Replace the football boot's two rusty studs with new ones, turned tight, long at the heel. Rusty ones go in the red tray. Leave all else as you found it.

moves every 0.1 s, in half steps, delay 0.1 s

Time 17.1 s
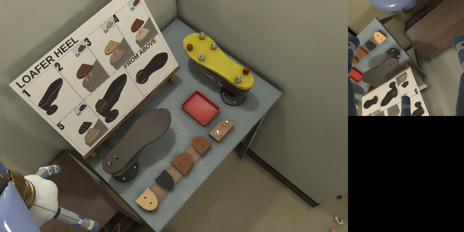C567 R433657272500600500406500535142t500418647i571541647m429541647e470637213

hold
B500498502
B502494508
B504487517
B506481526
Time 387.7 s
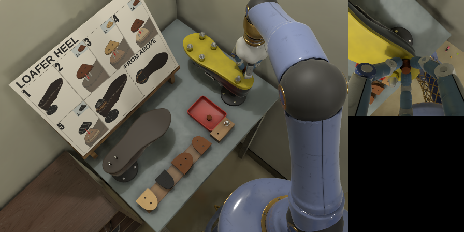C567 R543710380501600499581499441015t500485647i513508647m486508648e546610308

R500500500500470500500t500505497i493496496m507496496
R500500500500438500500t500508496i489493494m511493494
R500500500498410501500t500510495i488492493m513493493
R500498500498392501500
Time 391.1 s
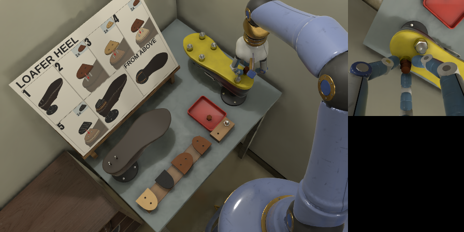C567 R543710381501600500422501562023t500480647i517509647m483510647e562610311

R500496500502564499500
R500498500502592499500
R500500500502608499500
R500500500500610500500
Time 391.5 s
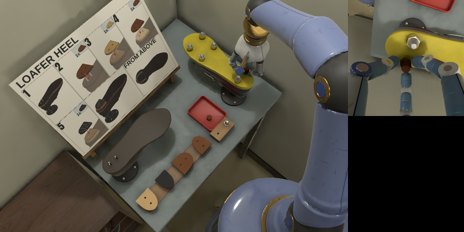C567 R544709381501600500463501593023t500480647i517510646m483510647e558609310

R500500500500610500500
R500500500502610499500
R500500500502612499500
R500500500502612499500
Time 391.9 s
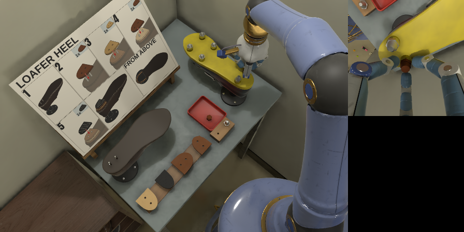C567 R544709380501600499541500591023t500480647i517510646m483510647e554609309

R500500500502610499500
R500500500502610499500
R500500500502612499500
R500500500502612499500e489500497
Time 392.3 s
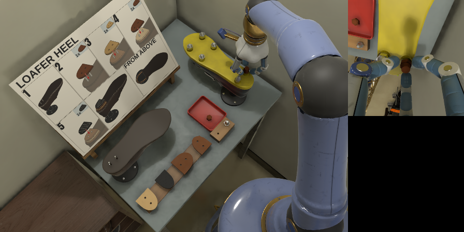C567 R543709380501600499594499534023t500480647i517510646m483510647e550610309

R500500500502610499500
R502500499502608499500
R500504500502586499500
R500508500502558499500
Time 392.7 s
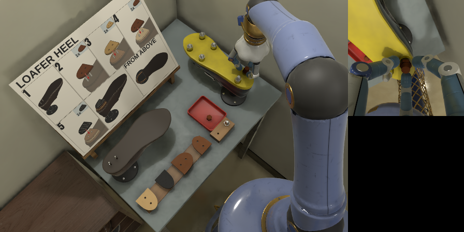C567 R543710380501600499591499458023t500480647i517510646m483510647e547610309

R501508502500528500500
R501504502500510500500
R500500500
hold
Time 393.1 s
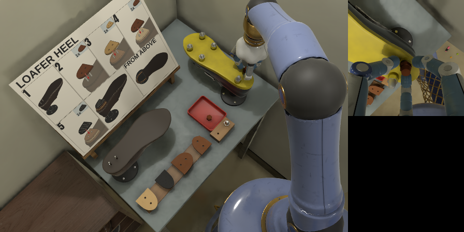C567 R543711380501600499581499441023t500480647i517510646m483510647e546611309

Rt500503499i498499500m502498499
Rt500506499i496498500m505497499
R499500498t500506500m505497500
Rt500505500i496498500
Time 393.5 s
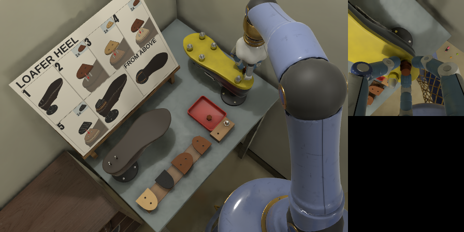C567 R543711380501600499581499442017t500484646i515508647m485509646e546610309

Rt500499500i496497500m499500500
Rt500502498i497498498m503498498
Rt500506497i494496496m508495496
Rt500508497i493496496m509495496
hold
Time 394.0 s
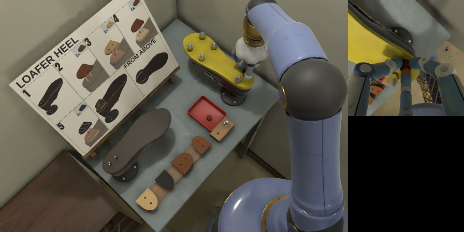C567 R543711380501600499581499442013t500486646i513507646m487507647e546610309

hold
R500498500500496500500i493496496
R500498500500470500500
R500500500500438500500
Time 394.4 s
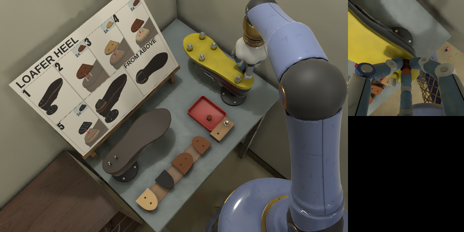C567 R543711380501600499583499444013t500486646i513507646m487508647e546610309

R500500500498410501500i492495496m508494495
R500498500498394501500t500507497m510494495
R500498500498386501500t500508496i490494495m511493494
R500500500498384501500
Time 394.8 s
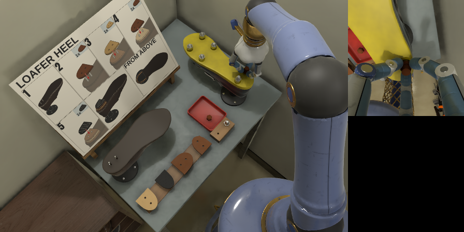C567 R543711380501600499598499518013t500486646i512508646m487508647e550610309

R500498500498384501500
R500498500498384501500
R500498500498382501500
R500498500498384501500
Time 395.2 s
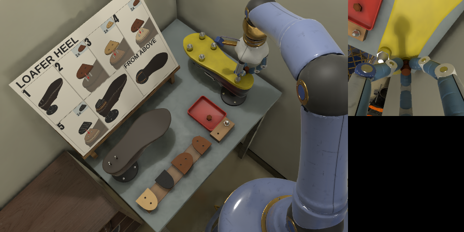C567 R544711380502600499552500585012t500486646i512507646m487507646e554610310

R498498501498384501500
R500500500498384501500
R500500500498384501500
R500500500498386501500
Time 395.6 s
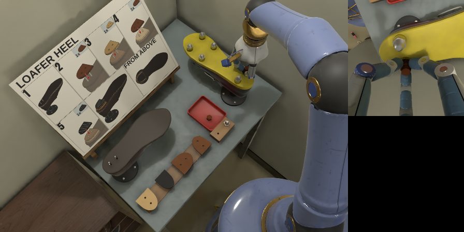C567 R544711380501600500483501598012t500486646i512507646m487507646e557609310

R500500500498396501500
R500500500498412501500e522502505
R500500500500446500500
hold
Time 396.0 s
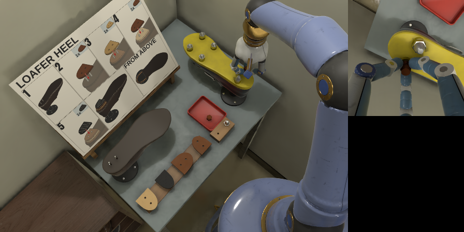C567 R544711381501600500422501562012t500486646i512507646m488507646e562610311

Rt500507497i492495496m509494495
Rt500506497i494496496m507495496
hold
R500498500
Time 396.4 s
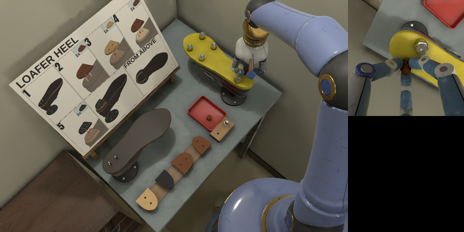C567 R543711381501600500421501561013t500486646i513507646m488507646e562610311

R500496500i493497497
R500494500
R500494500
R500494500
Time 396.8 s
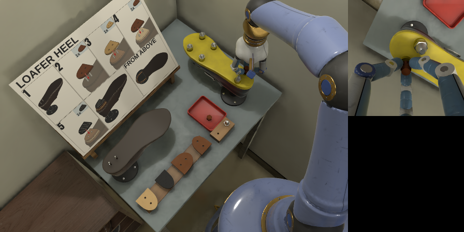C567 R543710381501600500421501561013t500486646i513507646m488507646e562609311

R500494500
R500492500
R499492498
hold
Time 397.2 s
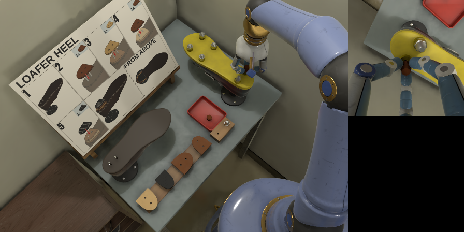C567 R543708381501600500421501562013t500486646i513507646m488507646e562609310

hold
hold
R501492502
R501484502500498500500
R500478500500490500500
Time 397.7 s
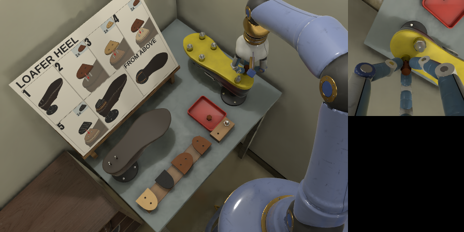C567 R543707381501600500421501561013t500486646i513507646m488507646e562609310

R497476499500484500500
R495474499500482500500
R490476495500480500500
R480482491498480501500
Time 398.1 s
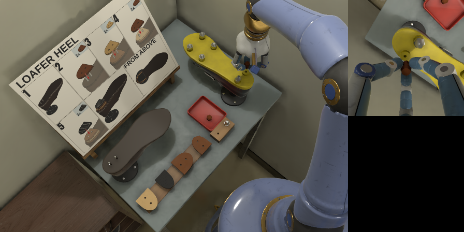C567 R543702380501600500415501552013t500486646i513507646m488507646e562608308

R473490486498480501500
R468496482500480500500
R468498478500478500500
R465498477500478500500
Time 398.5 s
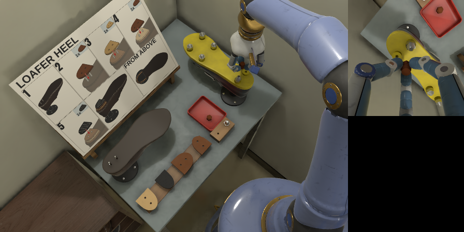C567 R537701377501600500408501539013t500486646i513507646m488507646e561607306

R463500478500480500500
R463500478498480501500
R462500476499480503500
R462500476501480502500
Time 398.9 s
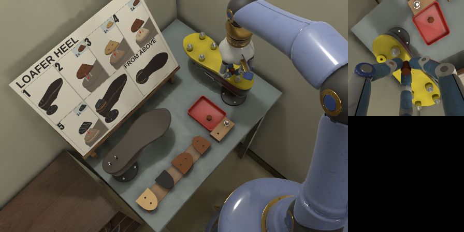C567 R529701372501600500403501525013t500486646i513507646m488507646e559606304

R461500475500480500500
R460504473500480500500
R461510475498480501500
R462518476498480501500
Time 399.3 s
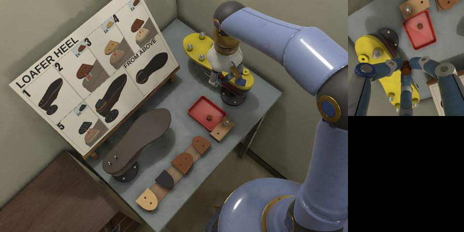C567 R521701367500600500401500511013t500486646i513507646m488507646e557605302

R462524481500480500500
R469532484500480500500
R475536485501480502500
R485542490501480502500
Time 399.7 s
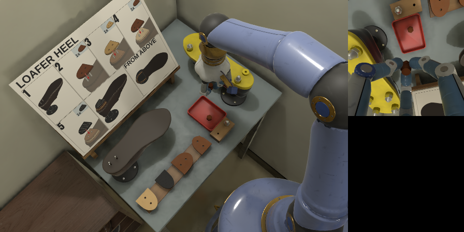C567 R514707363501600500400500496013t500486646i513507646m488507646e555607305

R490546495500480500500
R496548498498480501500t500507497i491496495m508493495
R497548499498480501500i490495495m509493495
R500544500501480502500t500508496i489495494m510492494
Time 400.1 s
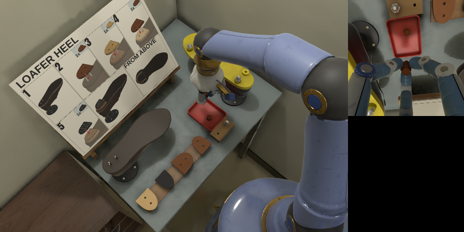C567 R512716362500600500401500483013t500486646i513507646m488507646e554609309

R500542500501482502500i490495495m510493494
R501542502500488500500
R499540503
R498540501
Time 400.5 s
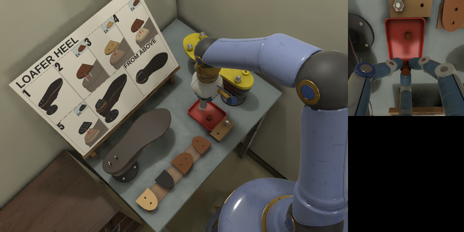C567 R512726362500600499404499471012t500486646i512507646m487507646e553613315

R498538501
R498536501
R500534500
R501532502e497516518
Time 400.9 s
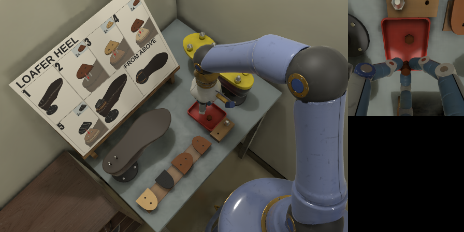C567 R511734363500600499404500471012t500486646i512507646m487507646e551616319

R501530502
R501528502
R502526499
R502522499
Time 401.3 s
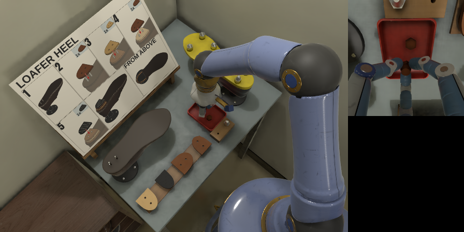C567 R511741363500600499404500471012t500486646i512507646m487507646e550619322

R500518500
R500510500
hold
hold
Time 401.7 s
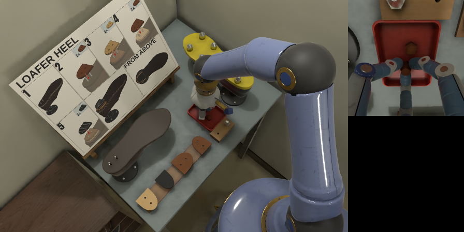C567 R511744363500600499404500471012t500486646i512507646m487507646e549621324

R500500500
R500502500
hold
hold
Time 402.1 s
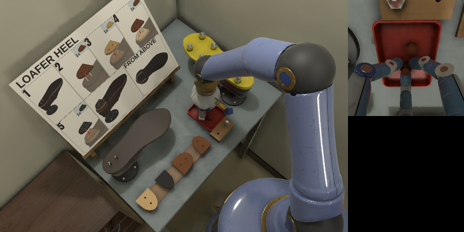C567 R511744363500600499404500471012t500486646i512507646m487507646e549621324

hold
R500500500t500504498i495497497m506497497
Rt500501500i499500500m501500500
Rt500499500i501501500m499500500
Rt500498500i501501500m498500500
Rt500498500i502501500m498501500
